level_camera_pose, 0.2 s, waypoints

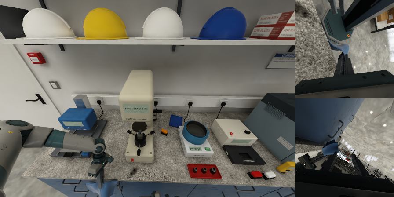R -81 860 117, -96 27 3, 11 48 -87, 60. L -287 781 202, -1 90 -45, -19 -44 -88, 5. Camera 1659, 0 56 83, 100 0 0
R480715279404527503511548413060 L428695301499590455481456412005

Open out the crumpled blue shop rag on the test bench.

L426694304499591458495458410000
